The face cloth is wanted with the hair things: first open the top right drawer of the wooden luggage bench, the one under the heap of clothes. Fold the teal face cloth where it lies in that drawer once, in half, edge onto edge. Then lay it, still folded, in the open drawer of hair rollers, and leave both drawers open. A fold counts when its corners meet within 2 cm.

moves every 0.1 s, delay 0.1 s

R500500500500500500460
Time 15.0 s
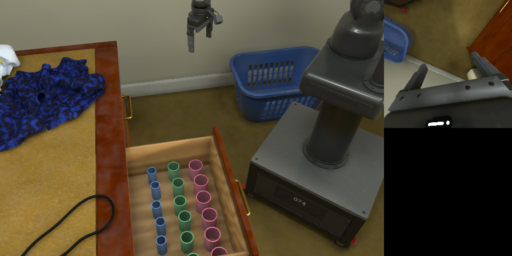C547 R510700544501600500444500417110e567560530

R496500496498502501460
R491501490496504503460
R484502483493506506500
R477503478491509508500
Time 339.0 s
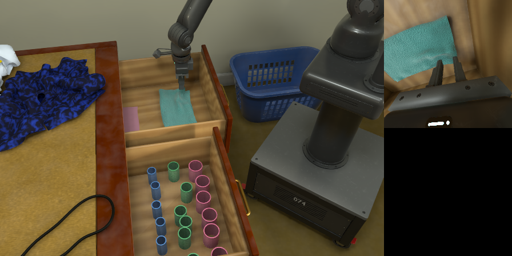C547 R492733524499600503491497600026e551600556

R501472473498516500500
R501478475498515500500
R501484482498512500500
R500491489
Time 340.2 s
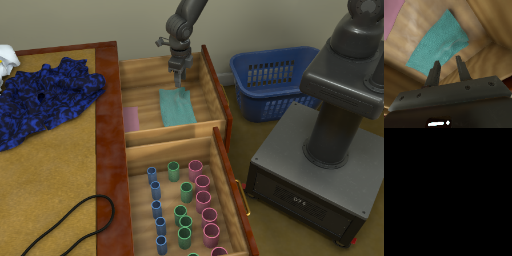C547 R491722512500600501539499592036e551589547

R496513506501534501500
R496513506501534501500
R496513505502533501500e492507487
R496517505502532501500e491511488
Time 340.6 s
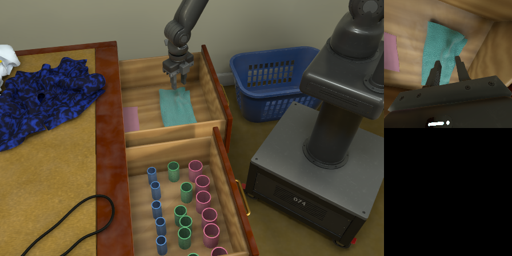C547 R490728515500600503579498561036e547591540

R496522506501530500500e490515488
R497525505500522500500e490518490
R498525502500513500500e491519493
R499523501500506500500e493517496
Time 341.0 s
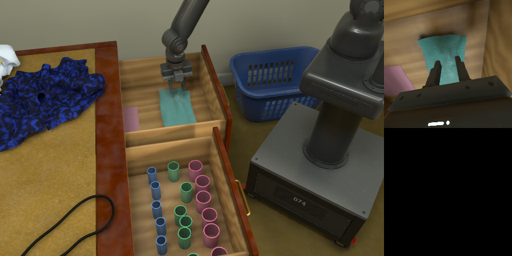C547 R488737517502600505597497524036e543597536

R500519500e494514497
R500510500e497508499
R500503500e499502500
hold
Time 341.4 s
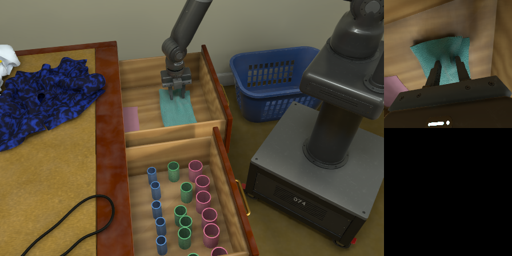C547 R488744517502600505598497519036e541603534

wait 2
R500501500
R500502500
R500503500
R500503501
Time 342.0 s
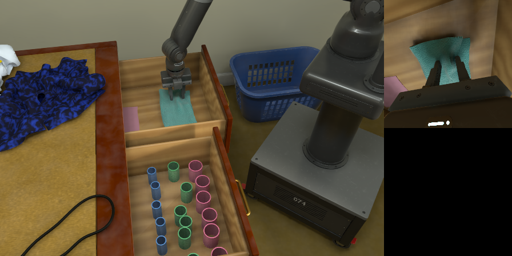C547 R488745517502600505598497519036e541604534

hold
R501502500500501500505
R502502501
R503502501501500500510
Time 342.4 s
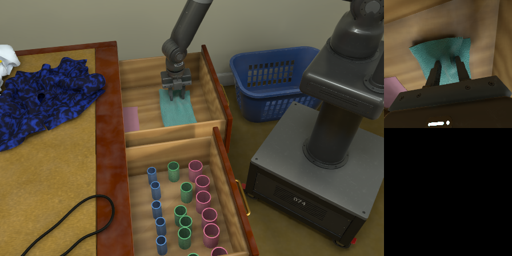C547 R488746517502600505598497518036e541604534

R504502501
R503502500500500500506
R503502501
R503502501500500500506
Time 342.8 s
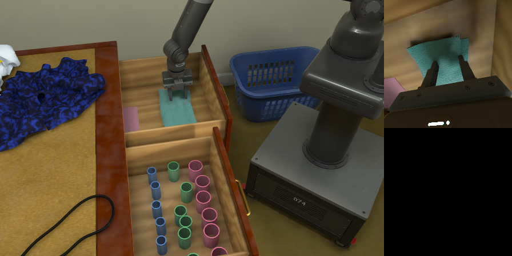C547 R489746517502600505598497518051e541603534

R504502501
R503502500
R503503500
hold
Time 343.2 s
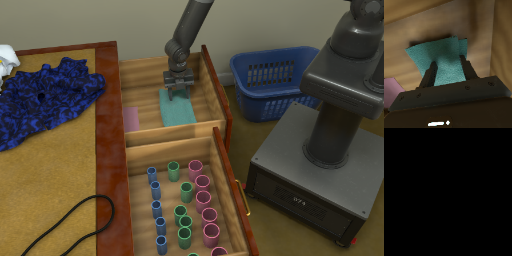C547 R490746517501600505598498518057e541603534

hold
R501492500
R502484500
R501477500500500500500
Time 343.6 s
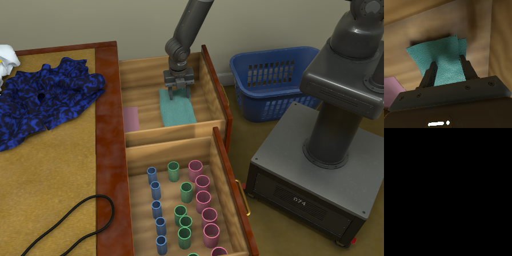C547 R490744517501600505598498518057e541602534

R500474500500500501500
R500475500
R500481499
R500490499
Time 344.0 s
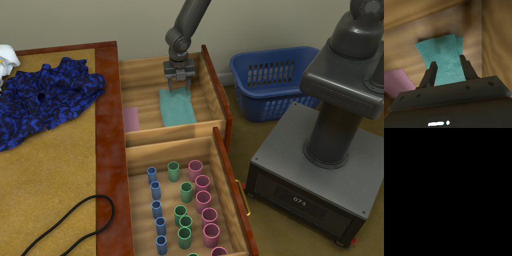C547 R490734517500600505598499518057e545593535

R500496500
hold
hold
R504507507505500502474
R509515514510500504500
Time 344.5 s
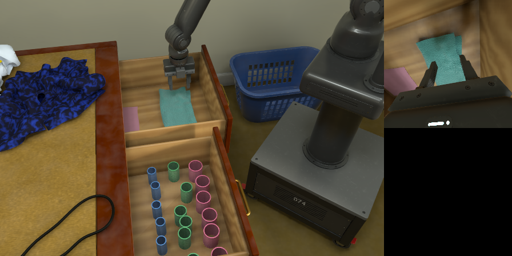C547 R490732517501600505598498518057e546591535

R509519513510500503500
R506520509507500502500
R503520505505500501500
R501518502
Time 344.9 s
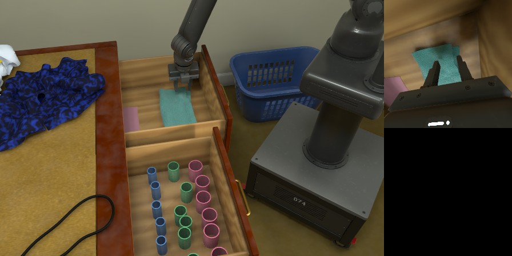C547 R493740522496598518598500518038e542593524

R500511500
hold
hold
hold
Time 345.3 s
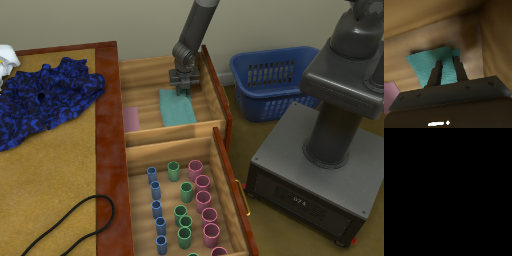C547 R494745523496598520598500518031e541597521

hold
R500501500
hold
R500501501
hold
R500501500
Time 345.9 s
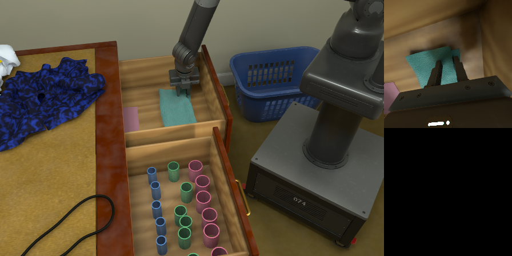C547 R493745523496598520598500518031e540597521

R500501500
R500501500
R500501500
hold
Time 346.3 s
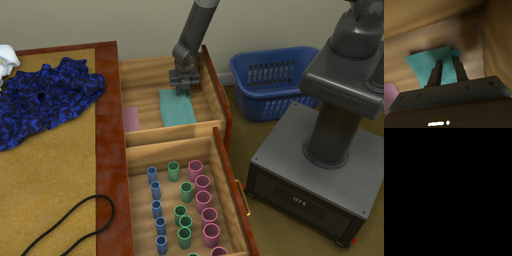C547 R493745523496598520598500518031e540597521

hold
hold
hold
R500501501
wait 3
R501500500500500500490
R501501500500500500490
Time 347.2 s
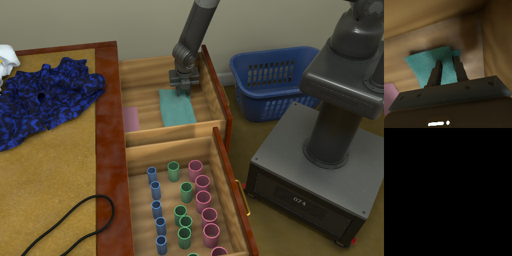C547 R493746523496598520598501518031e540598521

R500501500500500500490
hold
hold
R500501500500500500490
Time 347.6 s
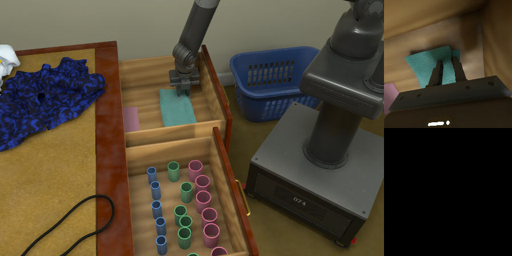C547 R493746523495598520598501518026e540598521

R500501500500500500490
R501501500501500500490
R501501500500500500490
R500501500500500499494
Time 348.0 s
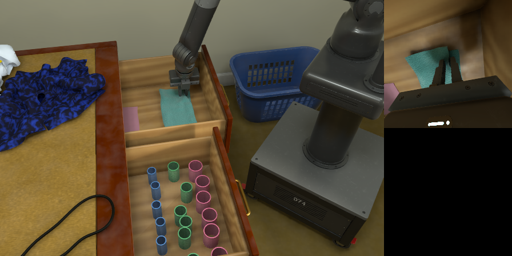C547 R493746523495598520598501518011e540598520

R500501500500500499495
hold
hold
hold
R500500500500500500490
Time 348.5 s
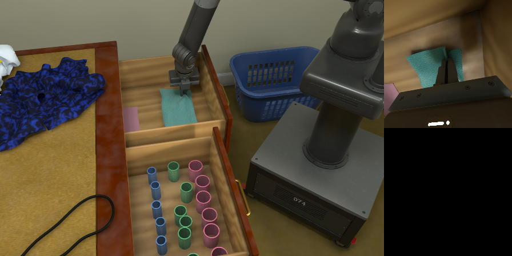C547 R493746523496598520598500518004e540598521

hold
R501501500
hold
hold
R500501500
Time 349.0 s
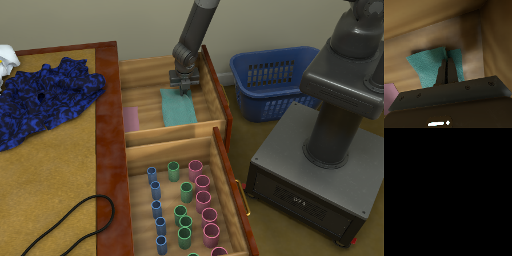C547 R493746523496598520598501518003e540598520

hold
R500495499
R499487497500500499500
R497480495499500498500
R497476494498501497500
R500479494498502496500
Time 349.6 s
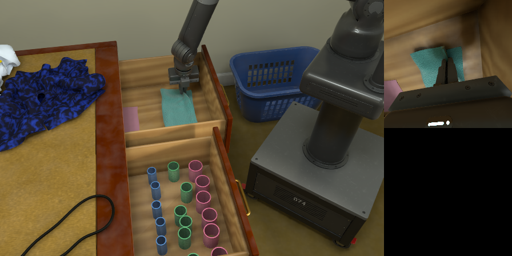C547 R493741522497598520598499518003e542595522

R505488495497502495500
R508499497497502495500
R511510500498502495500
R510516501500501495500
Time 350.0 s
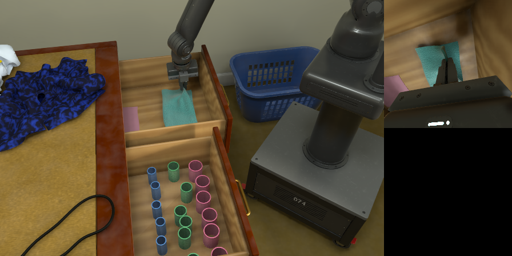C547 R494735520503599516599495516003e544592527

R508517502500500496500
R505513501500500497500
hold
R501501500
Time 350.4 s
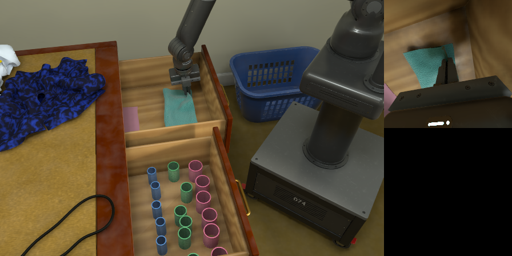C547 R498742521510598515598488515003e541598529

hold
hold
R500500500500500500521
hold
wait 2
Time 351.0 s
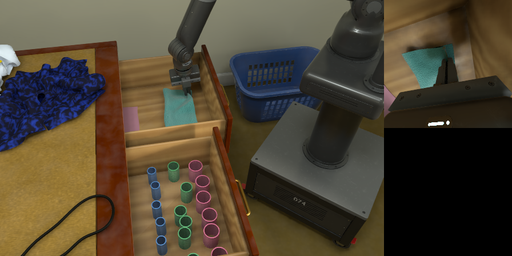C547 R498742521510598516598488515003e541598528

hold
hold
hold
hold
R500493500
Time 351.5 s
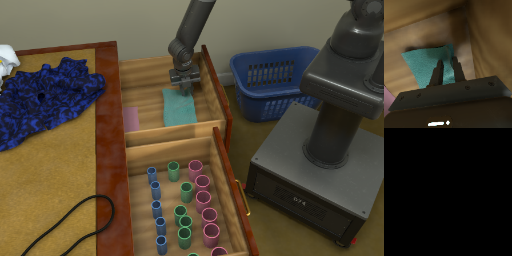C547 R498742521510598516598488515024e541598528

R498481498
R496471495498504502500
R495466491497510503500
R495468487496518504500
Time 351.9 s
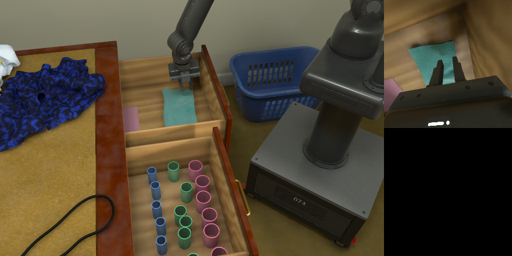C547 R497734519508599513599490511024e544593529

R494474483495526506500
R494480483495532506500
R495483482495533506500
R496486482496533506532
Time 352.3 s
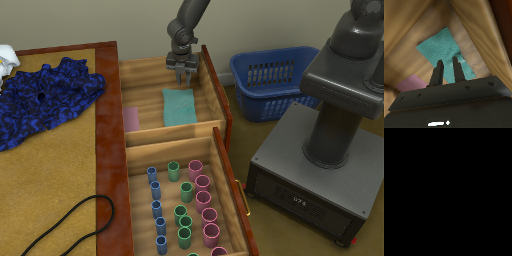C547 R495723512504600504596497472024e548583528

R497488483497534504500
R499491485498534502500
R501494486499534501500
R502496486500534500500
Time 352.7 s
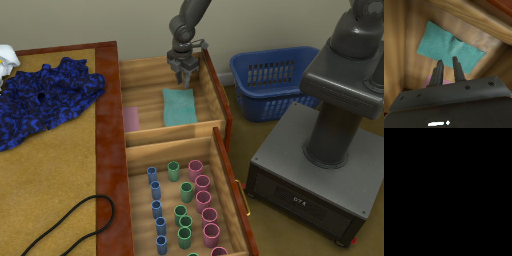C547 R494719505500600500570500429027e550578521

R502497486500534500500
R502498487499530500500
R502499490499523500500
R501499494500515500500
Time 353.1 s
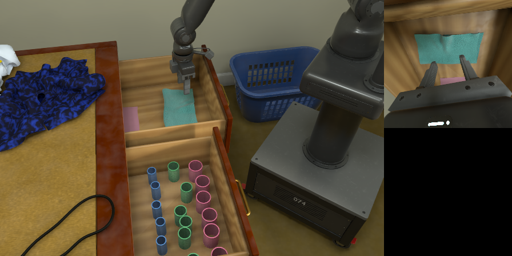C547 R495718500500600500531500405056e551576512

hold
hold
hold
R500509499500501498538
R500520497500503496500
